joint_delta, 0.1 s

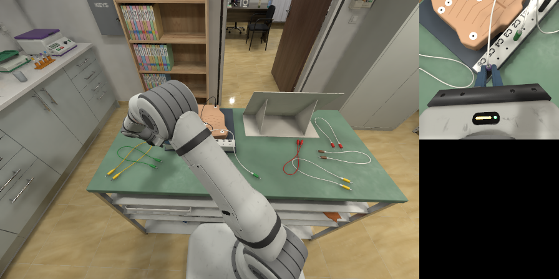R joints -48 46 89 -43 57 123, 552 356 68, 40 -42 -82, -73 -69 -1, 11. Torso joints 540. Base. Head 0 48. Camera 3 150 690, 67 0 -74, 0 -100 0

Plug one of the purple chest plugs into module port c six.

R501498501503501496489 B500500500
